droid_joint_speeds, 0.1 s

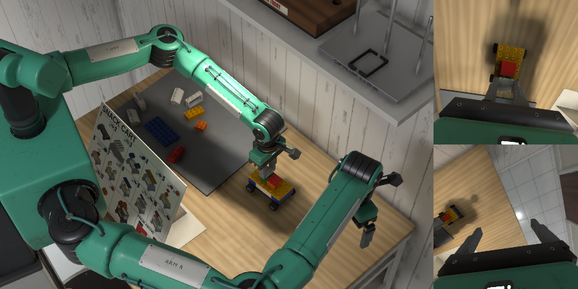R joints 96 55 -93 83 -87 93 -152, 654 -413 321, 0 0 -100, 0 -100 0, 110. L joints 81 6 -105 70 87 -72 -5, 632 -41 101, 0 0 -100, -94 -33 0, 31. Torso joints 729. Base. Camera 116 -1002 1580, 22 59 -78, 90 -42 -6

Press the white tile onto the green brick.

[0.00, 0.00, 0.00, 0.00, 0.00, 0.00, 0.00, 0.00, 0.00, 0.01, 0.00, 0.00, -0.01, 0.01, 0.00, 1.00, 0.000, 0.000, 0.000, 0.00]
